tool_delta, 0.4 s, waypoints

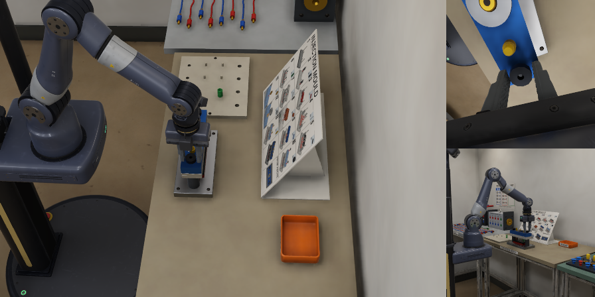R -137 1380 1128, 0 100 0, 99 0 -14, 34. Base. Camera 1523, -3 77 64, 100 4 0

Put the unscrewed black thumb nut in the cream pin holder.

R500500500500500555489 B500500500
